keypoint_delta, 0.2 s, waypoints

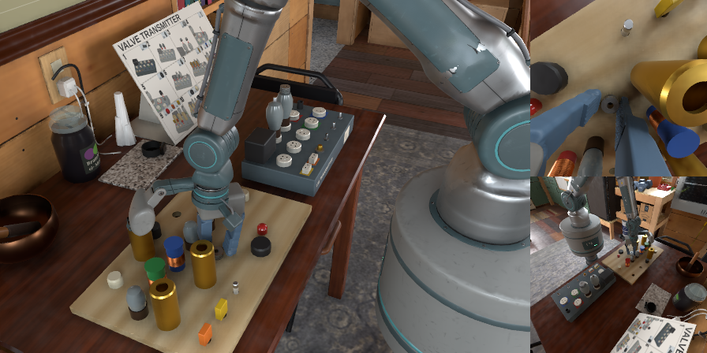R -108 665 651, -8 100 -3, -93 -8 -35, 29. Camera 696, 0 59 80, 100 0 0

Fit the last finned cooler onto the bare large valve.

R500500500487499495512501505
